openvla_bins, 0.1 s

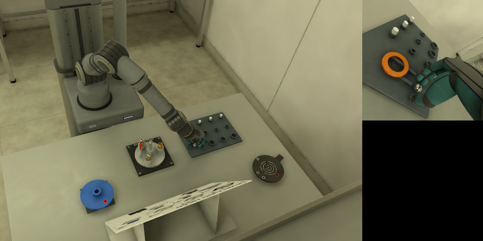R 57 101 1344, -12 65 75, 96 -13 26, 26, tips 13 20 104, 20 59 105, 6 58 106. Base. Camera 1085, 12 -65 -75

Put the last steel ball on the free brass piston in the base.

128 128 128 128 128 128 68 128 132 128 128 125 128 128 123 128 128 128 128
